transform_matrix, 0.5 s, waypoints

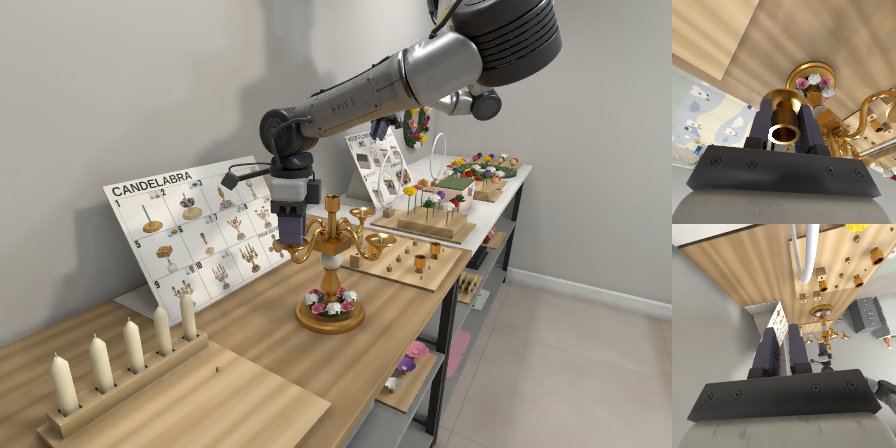R 222 -255 300, 28 49 -82, -86 50 0, 15. L 415 426 219, -1 -1 -100, -5 -100 1, 30. Base. Camera 333 1071 473, 1 -94 -34, -100 -2 2
right matrix: -0.414 -0.865 0.285 0.222 -0.709 0.502 0.495 -0.255 -0.571 0.003 -0.821 0.300; gripper: 0.015
left matrix: 0.998 -0.054 -0.009 0.415 -0.054 -0.998 -0.008 0.426 -0.008 0.009 -1.000 0.219; gripper: 0.030
base: 0.000 0.000 0.000

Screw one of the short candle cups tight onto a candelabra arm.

right matrix: -0.414 -0.865 0.285 0.222 -0.709 0.502 0.494 -0.255 -0.571 0.003 -0.821 0.300
left matrix: 0.998 -0.054 -0.010 0.414 -0.055 -0.998 -0.009 0.426 -0.009 0.010 -1.000 0.219; gripper: 0.047
